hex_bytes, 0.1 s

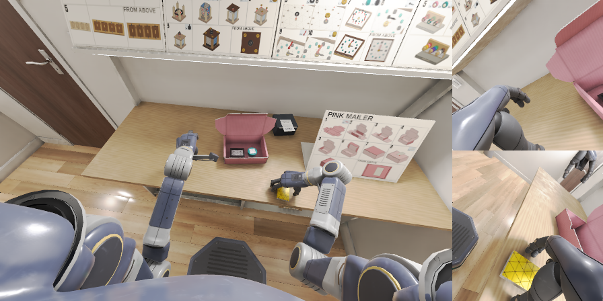R 263 675 266, 0 100 0, -96 0 29, 81, tips 15 -2 125, 24 95 126, 6 95 126, -10 40 66, -21 39 59. L -135 537 408, -1 93 38, 10 37 -92, 79, tips 15 1 124, 24 -94 126, 6 -94 125, -10 -40 66, -22 -39 59. Base. Camera 1472, 0 81 59, 100 0 0

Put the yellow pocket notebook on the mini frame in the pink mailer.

8008008008008008003C68008008008008008008007F48008008008008008008008008008008008008002BD800800800800800800800800800800800800800800800800800800
